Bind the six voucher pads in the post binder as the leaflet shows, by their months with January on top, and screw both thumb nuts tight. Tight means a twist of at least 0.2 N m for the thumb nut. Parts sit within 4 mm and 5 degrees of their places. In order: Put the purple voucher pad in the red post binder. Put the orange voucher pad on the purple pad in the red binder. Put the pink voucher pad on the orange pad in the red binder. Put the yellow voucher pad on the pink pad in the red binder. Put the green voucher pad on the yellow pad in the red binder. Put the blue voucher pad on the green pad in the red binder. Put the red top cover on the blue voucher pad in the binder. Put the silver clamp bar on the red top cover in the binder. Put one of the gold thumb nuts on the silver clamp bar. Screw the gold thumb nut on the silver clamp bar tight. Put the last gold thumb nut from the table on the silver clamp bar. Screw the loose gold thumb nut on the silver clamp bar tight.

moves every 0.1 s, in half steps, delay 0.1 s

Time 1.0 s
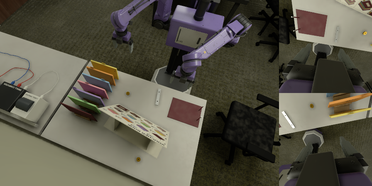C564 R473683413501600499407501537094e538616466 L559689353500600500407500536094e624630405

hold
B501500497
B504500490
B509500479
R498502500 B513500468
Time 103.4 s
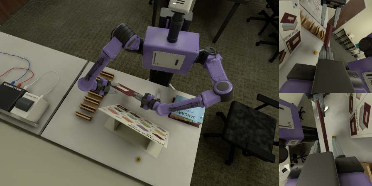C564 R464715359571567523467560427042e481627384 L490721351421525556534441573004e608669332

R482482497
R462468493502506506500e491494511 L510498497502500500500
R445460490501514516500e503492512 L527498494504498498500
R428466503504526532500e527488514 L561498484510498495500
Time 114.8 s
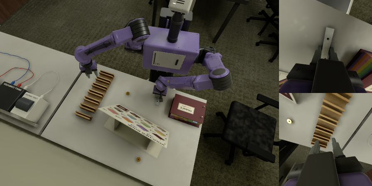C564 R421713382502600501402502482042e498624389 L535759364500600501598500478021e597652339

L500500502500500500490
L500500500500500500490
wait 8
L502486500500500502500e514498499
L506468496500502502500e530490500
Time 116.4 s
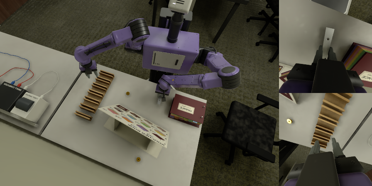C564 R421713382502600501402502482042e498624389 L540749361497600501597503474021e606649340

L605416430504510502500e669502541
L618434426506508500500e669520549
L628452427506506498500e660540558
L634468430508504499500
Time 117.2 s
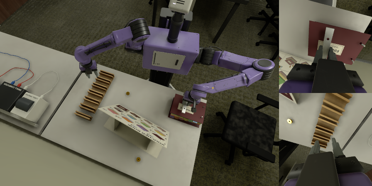C564 R421713382502600501402502482042e498624389 L579731338494600506594508467021e659658358

L614498456500502504500
L595500461500502504500
L576502470500500504500
L562504474498500502500
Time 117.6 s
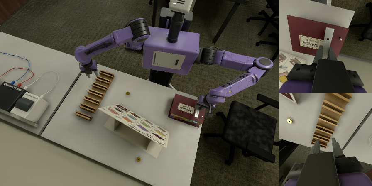C564 R421712382502600501402502482042e498624389 L598731331490599506594511466021e673672372

L549508482498500504500
L537512485498500504500
L523516490
L512518495500500502500
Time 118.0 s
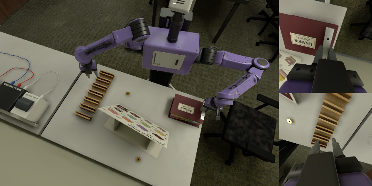C564 R421713382502600501402502482042e498624389 L606732328488599505593513466021e677681379

L504514498
hold
hold
hold
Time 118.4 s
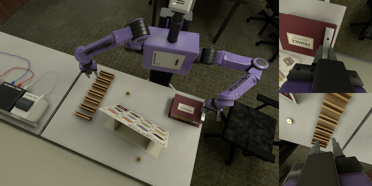C564 R421713382502600501402502482042e498624389 L607734328487599505593514466021e677683380

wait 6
L500500500498502498500
L500504498498502496500
L500508498
L500512500
L500514500
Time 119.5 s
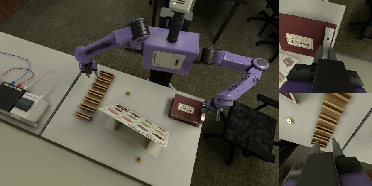C564 R421713382501600501402502482042e498624389 L607735327489599505593512465021e677682379

L500514500
L500514500
L500514500
L500514500
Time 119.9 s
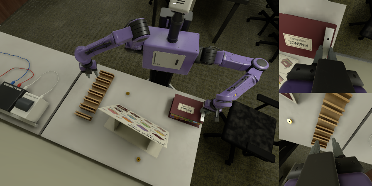C564 R421712382501600501402502482042e498624389 L607737327489599505593512465021e677682379

L500514500496500494500
L500512500495500488500
L498514500493500481500
L498512500493500481500
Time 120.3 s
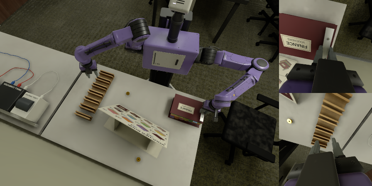C564 R421712382501600500402502482042e498624389 L607739327492600503593509465021e677681378

hold
L498502500496500494500
hold
hold
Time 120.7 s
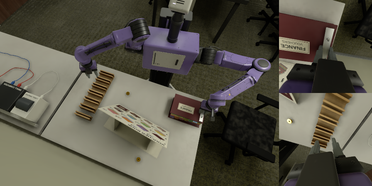C564 R421713382502600501402502482042e498624389 L607741327500600500594500465021e675678375

hold
L500500500500500500515
hold
L500498500
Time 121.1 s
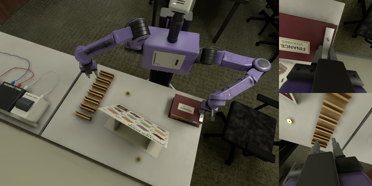C564 R421712382501600501402502482042e498624389 L606741327500600500594500465036e675678375

L500486500
L502468500500498500500
L508454503500470500500
L518446503500434500504
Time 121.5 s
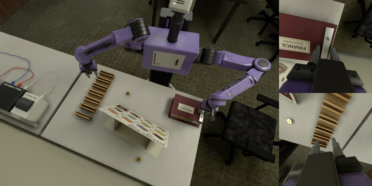C564 R421713382501600501402502482042e498624389 L607739327500600500594500466036e675678375

L526454506500398500500
L530466506500378500500
L528478506500368502500
L525486508502364504500
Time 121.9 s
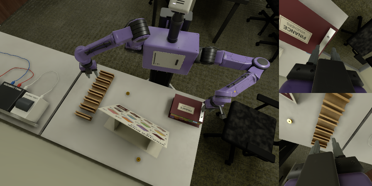C564 R421713382502600501402502482042e498624389 L610731328500600500599500512040e677680379

L525488508503364510500
L526488506505364514500
L528490506507366521505e506562549
L528490506510366525503e504560554
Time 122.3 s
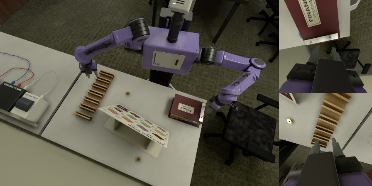C564 R421713382502600501402502482042e498624389 L615729329495600499562504578040e679689385

L527492508516368529500e502560560
L529490508520368532500e497558562
L529492508526370534500e495550564
L531492508532372534503e493542562
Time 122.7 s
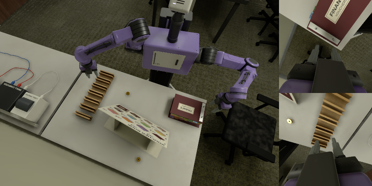C564 R421713382502600501402502482042e498624389 L619727330480598497489501599043e679700394

L531492508537374537500e493530562
L534492506543376537500e492524556
L534492506549380538500e494516556
L533492508553382538500e492512554
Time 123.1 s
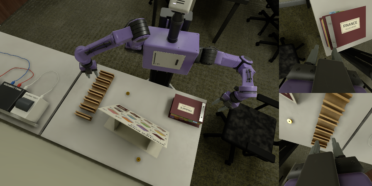C564 R421713382502600501402502482042e498624389 L625726331463593494428475565046e678706405

L535492509559386540500
L535492509565388541500
L537492509571392543500
L539492509575396544500
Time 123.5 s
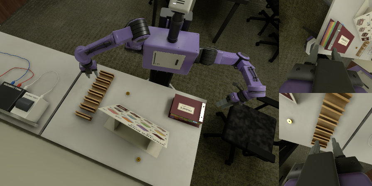C564 R421713382502600501402502482042e498624389 L631725333446584492416446496046e677707414

L545490511577402546500e495482544
L553490512577412546500
L555490514563432539500
L553494512544456527500
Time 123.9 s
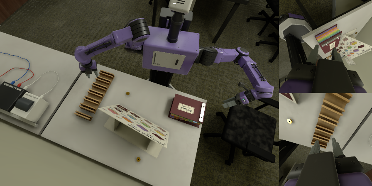C564 R421713382502600501402502482042e498624389 L638723335430571490454445431046e676704422

L537496509523478514500
hold
L508500503504498500500
L502500500
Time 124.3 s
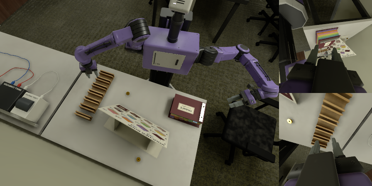C564 R421712382502600501402502482042e498624389 L645722337424564489476456413046e676701425

L500500500500500500500
hold
Re495496508
Re488484525
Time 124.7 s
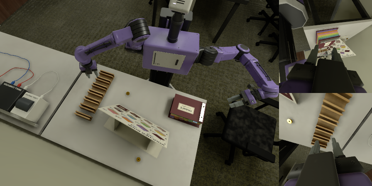C564 R421713382501600501402502482042e498624389 L645722337424564489476457413046e676701425

Re481474543
Re478470551
hold
hold
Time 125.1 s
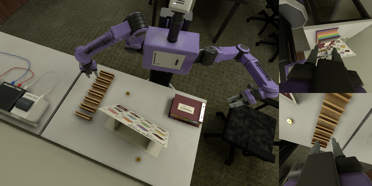C564 R421713382502600501402502482042e496621395 L645722337424564489476457413046e676701425

hold
hold
hold
hold
B500500495
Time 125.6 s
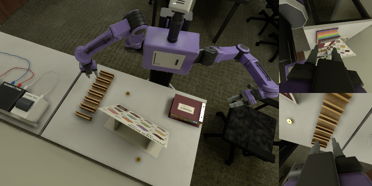C564 R421713382502600501402502482042e495619397 L645722337424564489476457413046e676701425

B499500485
B499500472
R498500502 L498498500 B498500460
R498500504 B498500449
